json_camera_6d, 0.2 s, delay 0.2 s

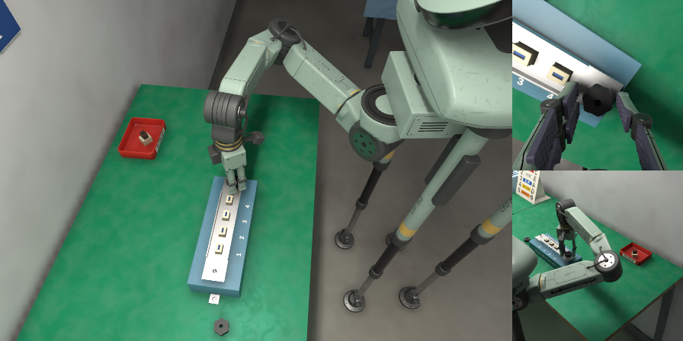R -59 20 918, 2 58 81, -39 -74 54, 44. Base. Camera 857, -2 -58 -81
{"arm": {"position": [-0.059, 0.020, 0.918], "rotation": [-0.921, 0.326, -0.214, -0.389, -0.744, 0.544], "gripper": 0.044}, "base": [0.000, 0.000, 0.000]}

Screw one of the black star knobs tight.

{"arm": {"position": [-0.059, 0.020, 0.918], "rotation": [-0.738, 0.553, -0.387, -0.675, -0.593, 0.439], "gripper": 0.000}, "base": [0.000, 0.000, 0.000]}
